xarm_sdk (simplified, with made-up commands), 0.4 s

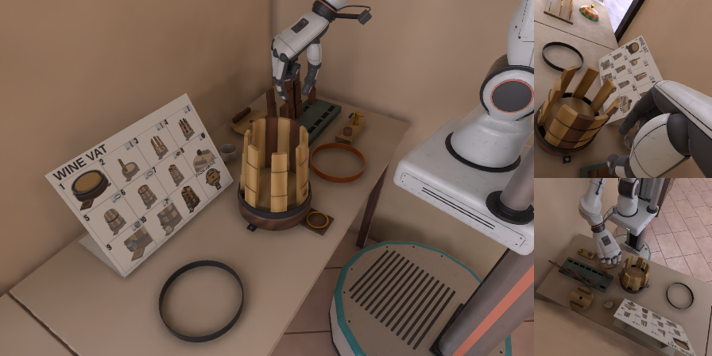R 497 214 1052, -1 -1 -100, 37 93 -2, 21, tips 21 36 176, 22 97 178, 9 62 105, -14 57 94, -30 55 85. Camera -69 865 1533, 53 -51 -68, -69 -72 0
arm.set_servo_cartesian([496.7, 214.3, 1051.9, -179.1, -0.3, 158.2])
arm.set_gripper_position(133)
arm.move_thumb(20.9, 36.4, 176.5)
arm.move_index(21.6, 96.5, 178.1)
arm.move_middle(8.8, 61.6, 105.4)
arm.move_ring(-14.4, 57.2, 93.9)
arm.move_little(-29.9, 55.3, 84.7)

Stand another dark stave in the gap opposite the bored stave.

arm.set_servo_cartesian([544.6, 171.5, 1055.2, -178.1, -0.2, 144.1])
arm.move_thumb(21.0, 36.1, 176.5)
arm.move_index(21.4, 96.5, 178.0)
arm.move_middle(9.1, 61.9, 105.5)
arm.move_ring(-14.5, 57.3, 93.2)
arm.move_little(-29.5, 55.4, 84.8)
